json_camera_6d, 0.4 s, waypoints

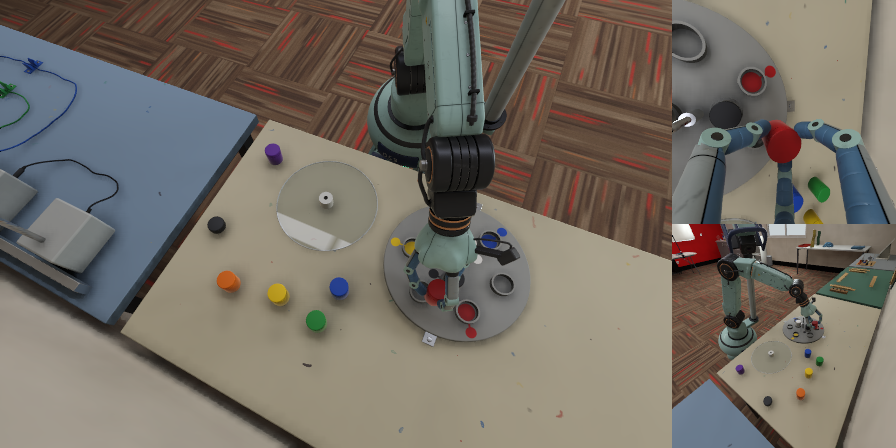R 181 121 592, 9 80 60, -83 39 -40, 33, tips 0 -26 147, 18 11 145, -23 14 146. Base. Camera 703, -6 -42 -91
{"arm": {"position": [0.181, 0.121, 0.592], "rotation": [0.553, 0.460, -0.695, -0.829, 0.389, -0.401], "gripper": 0.033, "thumb": [0.000, -0.026, 0.147], "index": [0.018, 0.011, 0.145], "middle": [-0.023, 0.014, 0.146]}, "base": [0.000, 0.000, 0.000]}

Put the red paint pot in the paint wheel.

{"arm": {"position": [0.251, 0.151, 0.611], "rotation": [0.641, 0.379, -0.667, -0.750, 0.494, -0.440], "gripper": 0.019, "thumb": [0.000, -0.012, 0.141], "index": [0.006, 0.004, 0.139], "middle": [-0.006, 0.001, 0.137]}, "base": [-0.001, 0.000, 0.000]}
